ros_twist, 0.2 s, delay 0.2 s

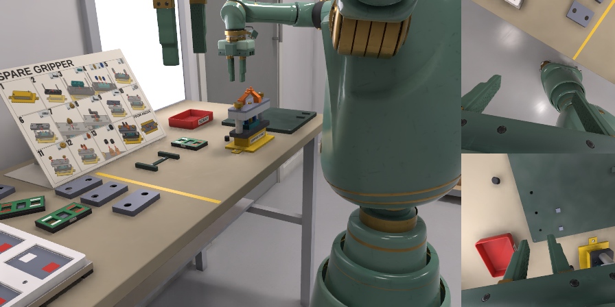R 456 -423 135, 0 2 -100, -96 27 0, 28. L 338 334 323, 0 0 -100, 0 -100 0, 110. Base. Camera 109 935 400, 25 -90 -35, -97 -26 -4

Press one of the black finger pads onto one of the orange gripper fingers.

right_twist: {linear: {x: 0.064, y: -0.186, z: -0.135}, angular: {x: -0.01, y: 0.01, z: 0.00}}
right_gripper: {position: 0.028}
left_twist: {linear: {x: 0.000, y: 0.000, z: 0.000}, angular: {x: 0.00, y: 0.00, z: 0.00}}
left_gripper: {position: 0.110}
cmd_vel: {linear: {x: 0.000, y: 0.000}, angular: {z: 0.00}}
